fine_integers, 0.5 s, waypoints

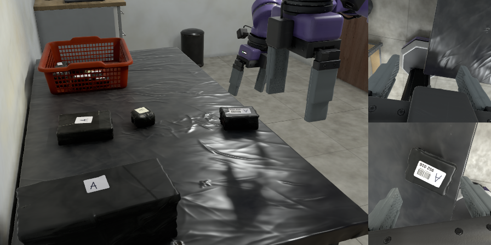R 325 -467 117, 17 -8 -98, -94 -32 -14, 94. L 488 -7 292, 0 0 -100, 0 -100 0, 94. Camera 788 421 501, -27 -85 -44, -95 30 -1
32549,-46701,11695,-25062,18137,-2949,9400,48812,-692,29234,-31414,-4,-2,9400

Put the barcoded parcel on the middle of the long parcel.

29790,-46695,8569,-30724,5646,-4909,9400,48808,-677,29245,-31412,-2,-14,9400
